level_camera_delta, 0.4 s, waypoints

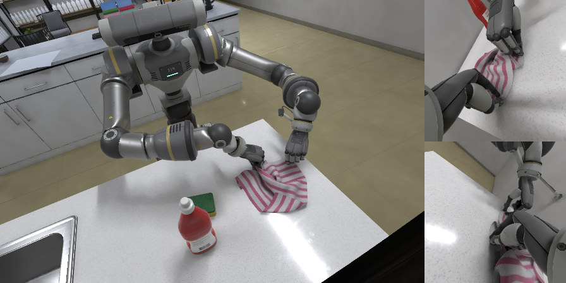R 62 580 474, 4 100 0, 99 -4 11, 0, tips 9 38 105, 14 44 106, 5 38 58, -8 34 52, -17 33 47. L 183 581 476, -1 100 -3, 48 3 88, 0, tips 13 -32 103, 14 -45 103, 6 -38 53, -8 -36 47, -18 -35 43. Camera 1502, -10 68 72, 99 15 0

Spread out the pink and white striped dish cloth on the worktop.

R502495501500500501508t503481501i499516500m500499501r500500500l500500500 L500500500500500500500t501494498i501505498m500500500r500500500l500500500
